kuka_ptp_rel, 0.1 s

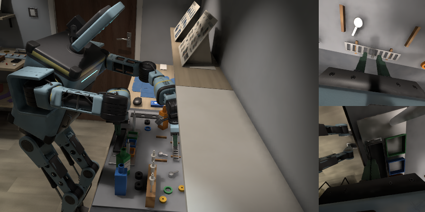R joints 117 9 -111 123 -101 73 15, 306 -2 59, 5 0 -100, 98 19 4, 2. L joints 111 2 -103 57 88 -74 67, 613 6 68, 13 2 -99, -19 98 -1, 28. Torso joints 430. Base. Camera 692 -1065 831, -15 87 -47, 97 21 8

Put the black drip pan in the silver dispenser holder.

R: PTP_REL {A1 -0.08, A2 -0.25, A3 -0.35, A4 0.21, A5 -0.92, A6 0.11, A7 0.74}
R: GRIP(0.0)
